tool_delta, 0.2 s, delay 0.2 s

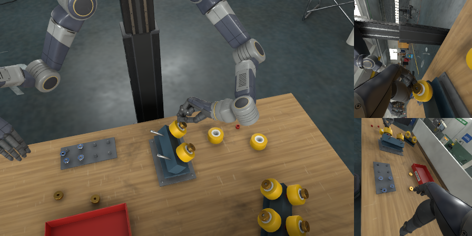R -516 717 507, 0 100 0, 86 0 -51, 96, tips 15 -12 123, 21 106 124, 4 106 125, -13 107 122, -28 104 102. L 19 739 614, -70 69 -18, 38 15 -91, 0, tips 6 -53 116, 22 -60 125, 6 -56 124, -10 -43 56, -22 -41 51. Base. Camera 870, 0 76 65, 100 0 0

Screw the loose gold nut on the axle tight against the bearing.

R500501500500500500500 L505505501499502503500t513482491i498521492m499519490r500500500l500500500 B500500500
